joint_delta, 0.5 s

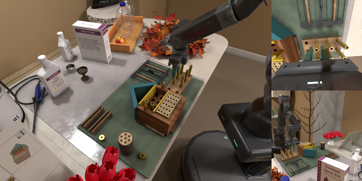R joints 32 30 100 0 50 7, 378 -273 116, 0 0 -100, -62 -78 0, 27. Torso joints 380. Camera 610 354 671, -3 -69 -73, -100 7 -2

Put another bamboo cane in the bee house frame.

R501491494500515499481
